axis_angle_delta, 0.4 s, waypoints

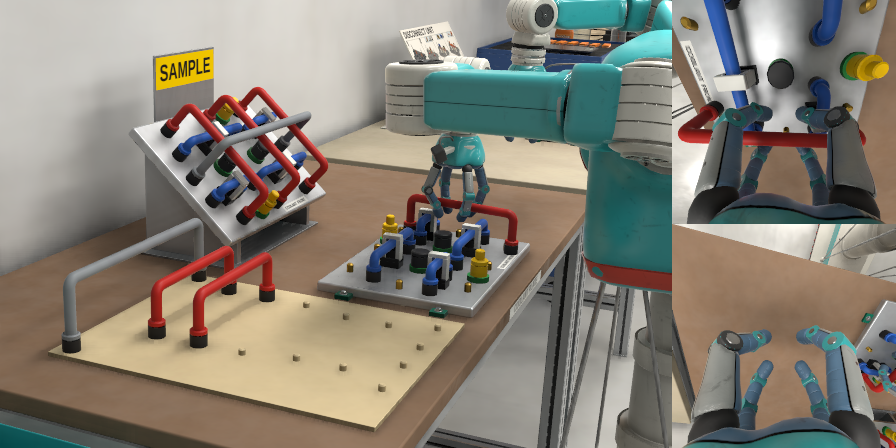R 337 -363 153, 0 0 -100, 54 84 0, 41, tips 0 -27 123, 27 0 124, 0 27 123, -27 0 123. L 375 -99 65, 0 2 -100, 76 65 1, 39, tips 0 26 123, 26 0 123, 0 -26 123, -26 0 123. Base. Camera -67 1396 477, 38 -88 -27, -91 -41 3

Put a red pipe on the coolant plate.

right position: 0.0 0.0 0.0; thumb: 0.0 0.0 0.0; index: 0.0 0.0 0.0; middle: 0.0 0.0 0.0; ring: 0.1 0.0 0.0
left position: -0.1 -0.1 0.3; rotation: -0.10 -0.25 -0.96 1.4; gripper: 4.1; thumb: 0.0 0.0 0.0; index: 0.1 0.0 0.0; middle: 0.0 -0.1 0.0; ring: -0.2 0.0 0.0
